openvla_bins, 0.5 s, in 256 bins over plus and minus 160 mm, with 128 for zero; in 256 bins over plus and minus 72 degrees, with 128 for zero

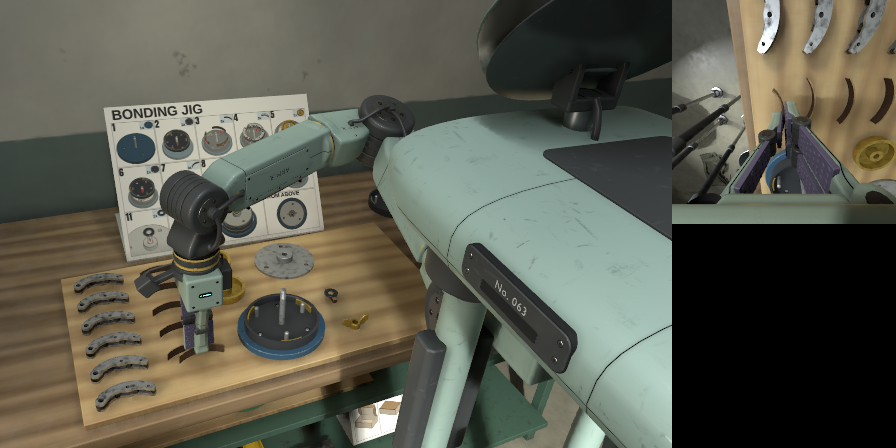R -208 179 938, -9 85 52, -43 -51 75, 2. Base. Camera 726, 8 -85 -52

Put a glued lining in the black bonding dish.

146 92 175 128 131 130 0 128 128 128
